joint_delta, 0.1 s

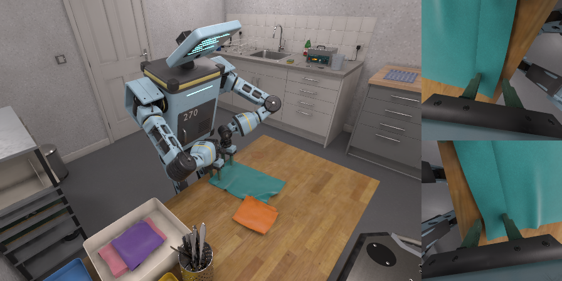R joints 74 12 -116 116 43 -80 17, 220 -14 772, 11 2 -99, 98 17 11, 46. L joints 79 27 -129 131 35 -76 41, 185 132 772, 9 2 -100, -98 -17 -9, 46. Torso joints 494. Base. Camera 917 -710 1651, -61 58 -54, 71 70 -4

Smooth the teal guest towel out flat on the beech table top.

R498499495501483496508496 L484504507500478482500496 B500500500
